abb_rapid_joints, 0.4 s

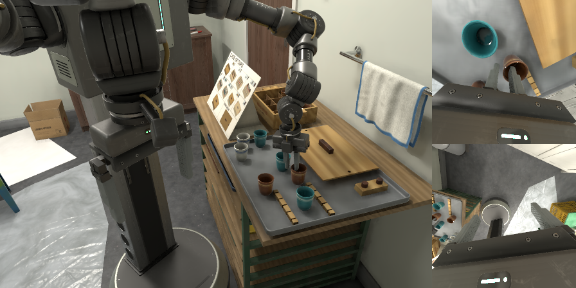R joints 113 34 -108 97 -83 18 151, 544 -275 430, 0 0 -100, 0 -100 0, 110. L joints 61 48 -103 104 -56 -32 63, 409 329 69, 10 2 -100, 97 23 10, 22. Torso joints 882. Base. Camera 863 -449 718, -62 58 -53, 71 70 -7
T_ROB_R: MoveAbsJ [113.1,33.9,-107.8,96.9,-83.3,18.4,151.1], vmax, fine, tool0;
T_ROB_R: g_MoveTo 110.0;
T_ROB_L: MoveAbsJ [60.6,47.8,-103.2,103.7,-56.2,-32.0,62.9], vmax, fine, tool0;
T_ROB_L: g_MoveTo 21.7;
Set_torso [882.3];
Set_base [0.0,0.0,0.0];

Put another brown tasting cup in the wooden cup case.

T_ROB_L: MoveAbsJ [60.6,47.8,-103.2,103.7,-56.2,-31.9,62.9], vmax, fine, tool0;
T_ROB_L: g_MoveTo 0.0;
Set_base [0.0,0.1,0.0];
